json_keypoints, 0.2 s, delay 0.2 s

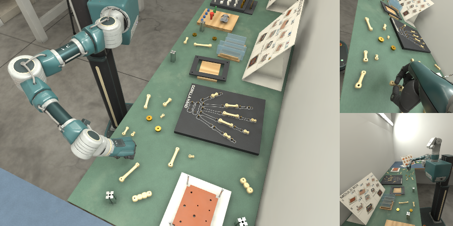R 198 -564 39, -1 0 -100, 78 63 -1, 0, tips 18 36 106, 20 53 108, 7 45 63, -10 42 56, -22 42 51. Base. Camera 439 -959 877, -10 59 -80, 99 16 -1
{"arm": {"points": [198.8, -563.4, 158.8, 190.0, -570.1, 38.9, 205.6, -557.6, 38.7], "thumb": [17.7, 35.9, 106.0], "index": [19.7, 53.4, 107.8], "middle": [6.6, 45.3, 63.1], "ring": [-9.7, 42.1, 56.3], "little": [-21.9, 41.8, 51.2]}, "base": [0.0, 0.0, 0.000]}

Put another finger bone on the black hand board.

{"arm": {"points": [290.6, -496.4, 170.9, 280.0, -499.7, 51.0, 299.6, -495.3, 50.8], "thumb": [18.4, 41.2, 103.7], "index": [20.0, 48.1, 105.3], "middle": [6.6, 44.4, 63.8], "ring": [-9.7, 42.3, 56.0], "little": [-21.3, 41.0, 50.9]}, "base": [0.0, -0.1, 0.000]}
